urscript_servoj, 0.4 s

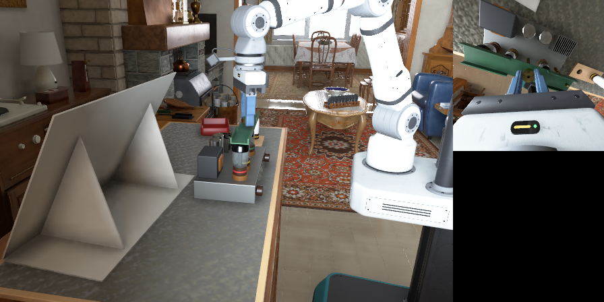R joints -48 23 83 0 74 -165, 435 411 1094, 1 0 -100, 54 -84 1, 25. Torso joints 455. Camera 201 1258 1333, 30 -89 -34, -95 -32 0
servoj([-0.8329, 0.3962, 1.4444, -0.0062, 1.2989, -2.8781])
rq_move(197)
set_torso([0.455])

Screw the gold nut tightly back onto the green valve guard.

servoj([-0.8330, 0.3986, 1.4461, -0.0065, 1.2974, -2.4419])
rq_move(220)
